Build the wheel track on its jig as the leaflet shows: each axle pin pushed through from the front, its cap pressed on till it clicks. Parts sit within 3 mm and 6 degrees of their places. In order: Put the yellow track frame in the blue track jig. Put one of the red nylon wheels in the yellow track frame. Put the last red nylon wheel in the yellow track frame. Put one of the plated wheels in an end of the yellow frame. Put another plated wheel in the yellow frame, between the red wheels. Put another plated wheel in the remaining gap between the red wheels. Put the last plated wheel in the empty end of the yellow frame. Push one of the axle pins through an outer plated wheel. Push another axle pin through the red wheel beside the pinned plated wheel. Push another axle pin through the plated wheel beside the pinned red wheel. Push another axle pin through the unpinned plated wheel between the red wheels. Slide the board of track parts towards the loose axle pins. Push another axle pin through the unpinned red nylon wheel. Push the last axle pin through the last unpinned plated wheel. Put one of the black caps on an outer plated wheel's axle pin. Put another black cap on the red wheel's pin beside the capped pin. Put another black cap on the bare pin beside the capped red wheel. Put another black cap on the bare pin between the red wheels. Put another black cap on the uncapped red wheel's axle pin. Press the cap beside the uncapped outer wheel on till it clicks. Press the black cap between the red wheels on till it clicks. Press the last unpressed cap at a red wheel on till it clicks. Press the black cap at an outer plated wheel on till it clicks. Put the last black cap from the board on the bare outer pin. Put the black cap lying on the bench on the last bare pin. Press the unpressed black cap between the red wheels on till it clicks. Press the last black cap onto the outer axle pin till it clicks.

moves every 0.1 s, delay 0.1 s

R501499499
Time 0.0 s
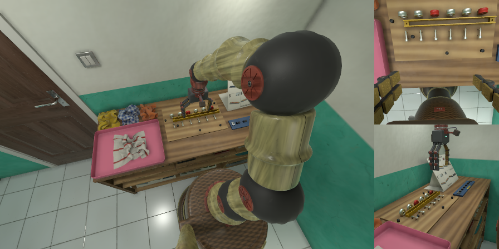C558 R513664370500600500597500525132e535533289

B500496500
B500486500
B500473500
R506498500 B500461500
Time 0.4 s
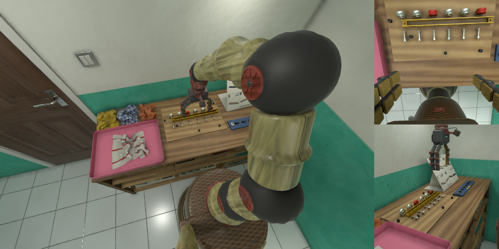C558 R515664371500600500597500525132e538533289

B500451500
B500444500
B500439500
B500439500
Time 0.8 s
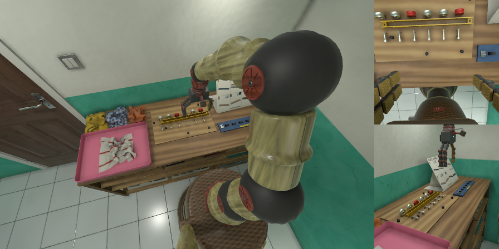C558 R514664370500600500597500525132e535533289

B500442500
B500448500
B500457500
B500469500
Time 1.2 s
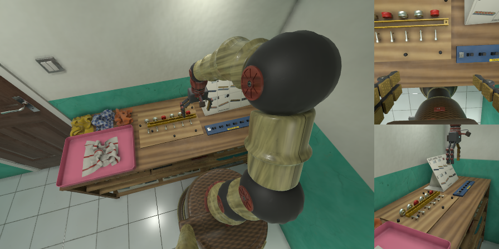C558 R512664370499600499597501525132e533533288

B500482500
hold
hold
hold
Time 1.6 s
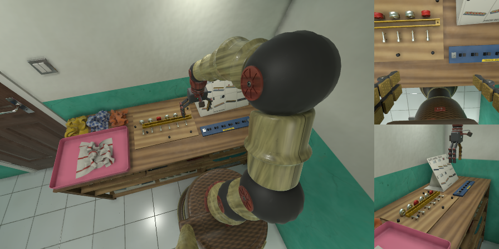C558 R512664370500600500597500525132e534533288

hold
hold
R500501501500498500500
R495503502500495500493
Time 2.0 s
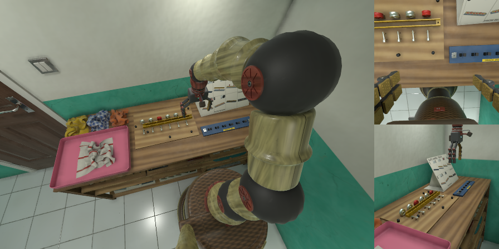C558 R513665371500600500597500526132e534533289

R490506503500492500500
R488508504500490500485
R485511505500487500500
R483513506501485501481
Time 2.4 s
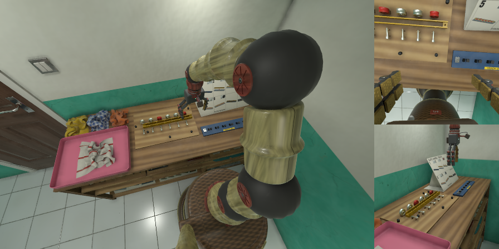C558 R507669373501600499591500541122e532535294

R482513507501484501500
R481512507500484501488
R482513507500485501500
R482514507501484501488
